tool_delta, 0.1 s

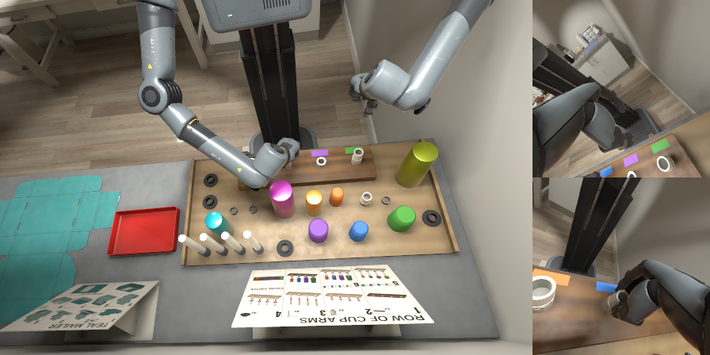R -49 844 469, 0 100 0, 43 0 90, 21, tips 16 27 123, 25 66 125, 6 65 124, -13 42 57. L 191 678 542, -1 100 -2, 9 -2 -100, 42, tips 17 -17 123, 26 -76 124, 6 -77 125, -13 -40 67. Base. Camera 948, -12 89 43, 99 14 0

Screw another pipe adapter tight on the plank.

R499502498500499519485t503519494i499491497m500493498r500501499 L500500500500500500501t501500500i500500500m500500500r500500499 B500500500
